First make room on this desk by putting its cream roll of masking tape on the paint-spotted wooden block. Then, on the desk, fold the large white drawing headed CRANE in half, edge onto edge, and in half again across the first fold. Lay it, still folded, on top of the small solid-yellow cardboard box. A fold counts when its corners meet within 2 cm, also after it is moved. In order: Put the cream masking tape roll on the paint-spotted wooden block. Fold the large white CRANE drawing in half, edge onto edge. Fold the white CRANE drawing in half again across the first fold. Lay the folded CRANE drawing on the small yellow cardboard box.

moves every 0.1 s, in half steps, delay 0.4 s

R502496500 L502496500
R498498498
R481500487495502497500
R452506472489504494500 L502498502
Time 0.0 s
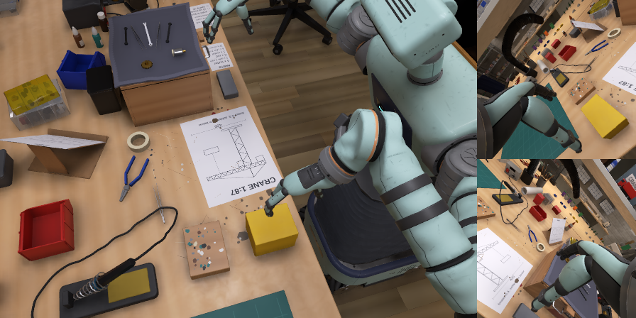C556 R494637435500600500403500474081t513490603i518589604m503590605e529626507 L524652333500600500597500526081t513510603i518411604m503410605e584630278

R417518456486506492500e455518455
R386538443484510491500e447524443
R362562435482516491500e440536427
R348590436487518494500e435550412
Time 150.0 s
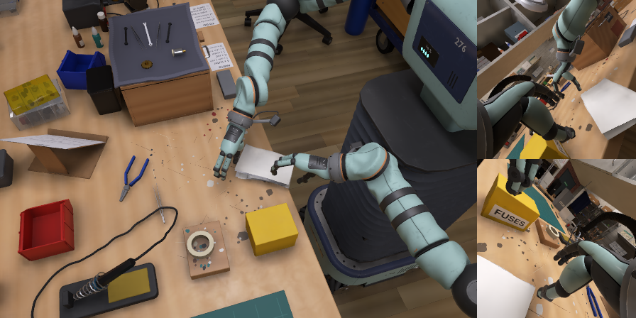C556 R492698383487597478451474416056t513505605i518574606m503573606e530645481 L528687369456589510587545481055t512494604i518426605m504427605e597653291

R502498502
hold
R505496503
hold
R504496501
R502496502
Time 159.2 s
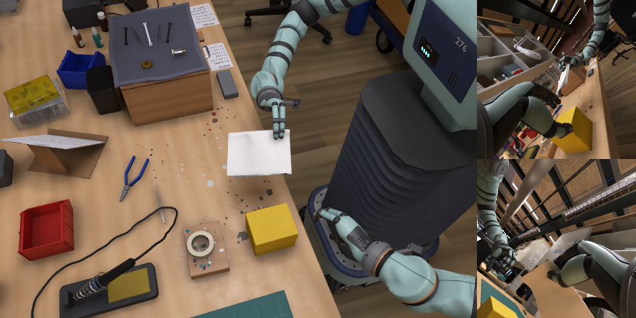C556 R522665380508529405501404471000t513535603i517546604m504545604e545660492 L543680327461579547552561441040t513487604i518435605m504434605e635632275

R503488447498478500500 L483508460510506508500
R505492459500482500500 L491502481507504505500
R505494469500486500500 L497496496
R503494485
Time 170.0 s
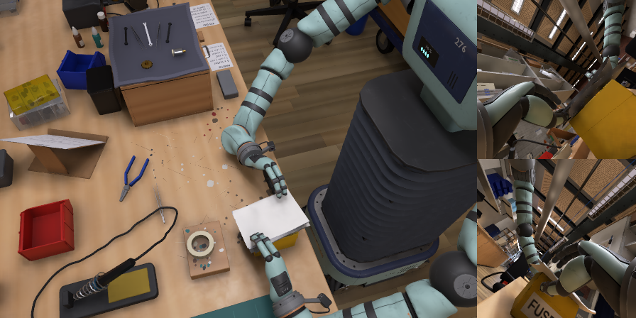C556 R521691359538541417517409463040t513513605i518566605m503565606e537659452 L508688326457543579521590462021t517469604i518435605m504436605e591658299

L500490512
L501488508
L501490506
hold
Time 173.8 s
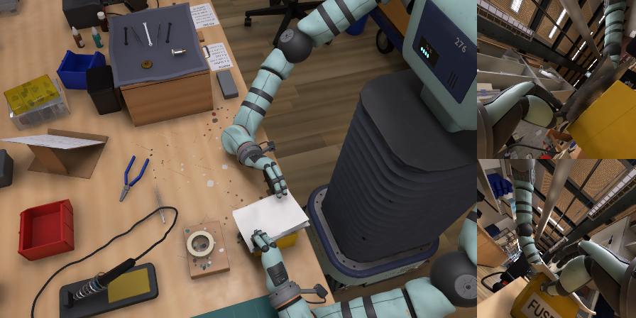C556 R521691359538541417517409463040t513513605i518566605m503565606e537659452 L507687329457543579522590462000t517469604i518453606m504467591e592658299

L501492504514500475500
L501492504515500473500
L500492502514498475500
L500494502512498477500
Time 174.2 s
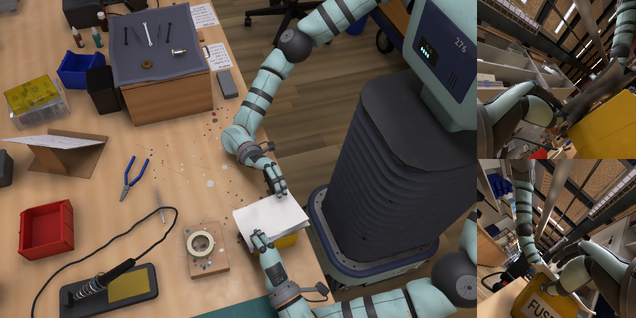C556 R521691359538541417517409463040t513513605i518566605m503565606e537659452 L507686330463543583534589469000t517469604i518453606m504467591e593658298

L500496502512500477500
L500498502509500482500
L500496502506500489500
L502496502503500493500
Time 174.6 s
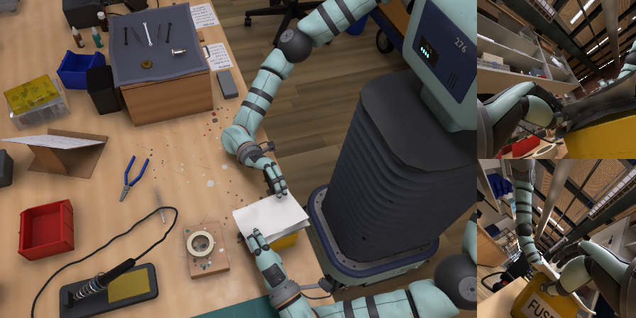C556 R521691359538541417517409463040t513513605i518566605m503565606e537659452 L507685330471540587550584478000t517470604i518453606m504467591e594658297

L502496502502500498500
hold
hold
hold
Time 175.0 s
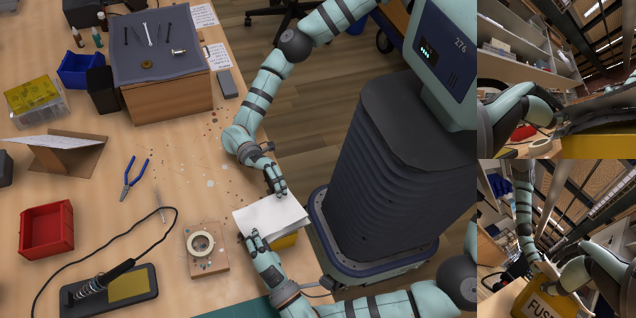C556 R521691359538541417517409463040t513513605i518566605m503565606e537659452 L507686330476538589560578484000t517470604i518453606m504467591e594658297

hold
Lt495507500i500493500m499477515
Lt494511500i500490500m499471516
Lt496509500m499477512
Lt499504500m500491503
hold
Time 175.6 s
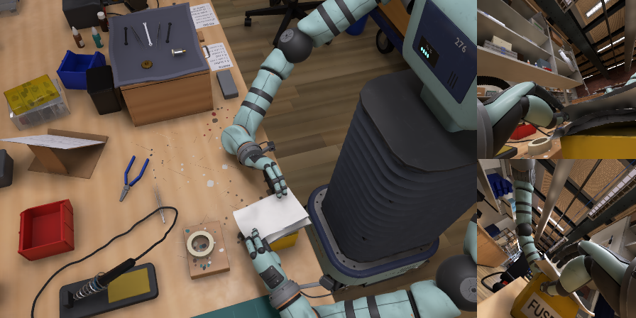C556 R521691359538541417517409463040t513513605i518566605m503565606e537659452 L507686330476537590561578484000t517470604i518453606m504467591e594658297

Lm500501500
hold
hold
L503496504497500505500
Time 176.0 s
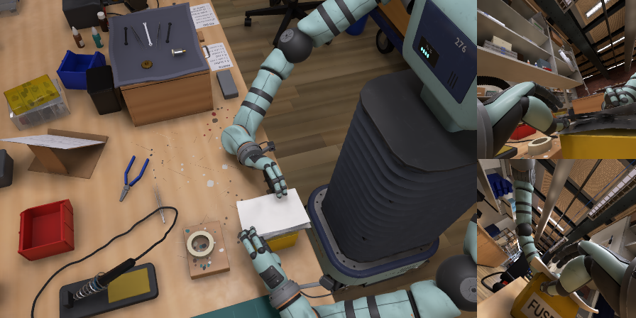C556 R521691359538541417517409463040t513513605i518566605m503565606e537659452 L507686330476537590561578484023t512479605i518443606m504442606e594658297

L505496503491500516500
L505496505486500523500
L505496505486500525500
L505498505486500525500
L505498505486500523500
L505496505486500523500
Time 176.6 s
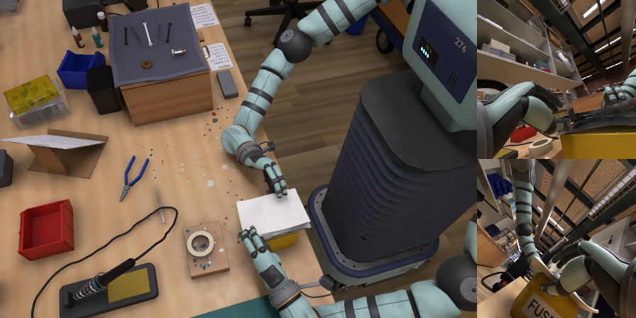C556 R521691359538541417517409463040t513513605i518566605m503565606e537659452 L507686330473539588554582480023t512478605i518443606m503443606e594658297

L507496503486500525500
L507496503486500525500
L505498505486500523500
L506498501491500518500
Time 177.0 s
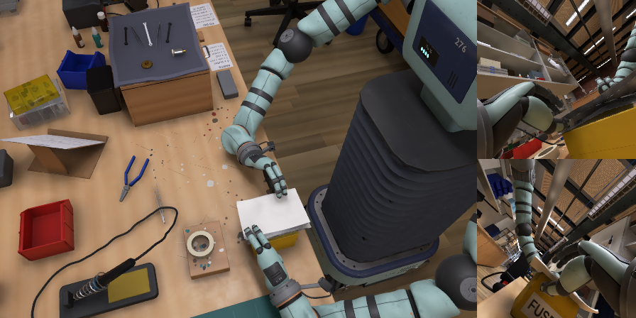C556 R521691359538541417517409463040t513513605i518566605m503565606e537659452 L507686330465543583539588471023t512478605i518443606m503443606e594658297

L507496495496500509500
L510496488
L511496482
L512496477
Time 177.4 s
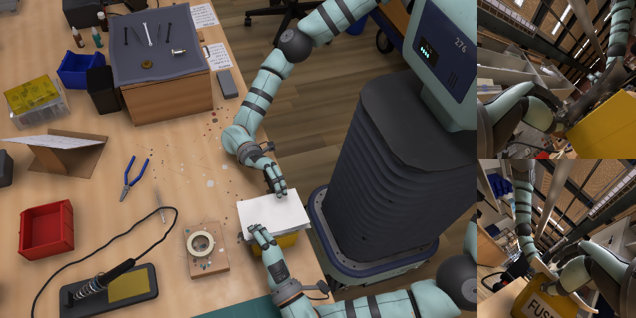C556 R521691359538541417517409463040t513513605i518566605m503565606e537659452 L508686330457544579523590462023t512478605i518443606m503443606e595659297

L512494476
L505494473498500498500
L493492471493498497500
L487492472491496496500
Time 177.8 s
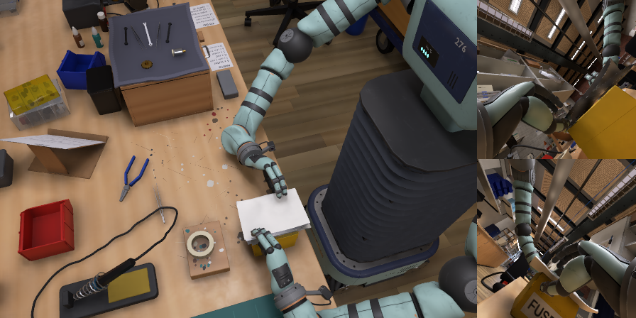C556 R521691359538541417517409463040t513513605i518566605m503565606e537659452 L510686327456544578521590461023t512478605i518443606m503443606e596658296

L483492475491496494500
L486492478493498495500
L488492480493498497500
L492492487493498497500
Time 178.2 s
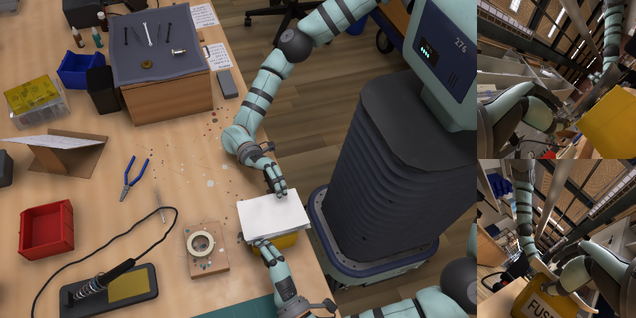C556 R521691359538541417517409463040t513513605i518566605m503565606e537659452 L509686320456547577523588459023t512478605i518443606m503443606e593655295

L497494496
hold
hold
hold
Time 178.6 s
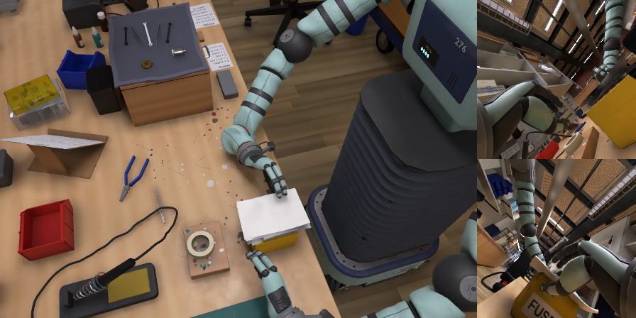C556 R521691359538541417517409463040t513513605i518566605m503565606e537659452 L506685314457552573526585455023t512478605i518443606m503443606e589652296

hold
R501494514t500507500i500494500m500494500 L507498519502504502500
R496490523t500513500i500489500m500488500 L514500532507510503500
R494484525500502502500t500513500i500488500m500487500 L515498540507514505500
R494476521502502502500t500503500i500499500m500499500 L516498542507514503500
R494466509509504503500t500506498i499496499m500498499 L515498540509514503500
